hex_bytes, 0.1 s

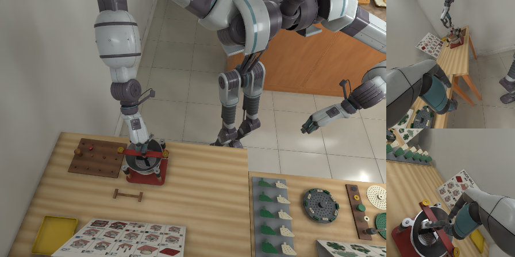R -193 872 410, -14 99 -9, 34 -3 -94, 9, tips 22 37 153, 24 76 155, 9 56 79. L 564 887 519, -3 100 1, 92 2 40, 23, tips 21 -28 153, 22 -88 154, 9 -54 93. Base. Camera 1113, 3 87 50, 100 -3 0

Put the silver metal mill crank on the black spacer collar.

8057FF803800800800FFF8008277F38067E07FD800800800800800800800800800CDF800800800800800800800800800800800800
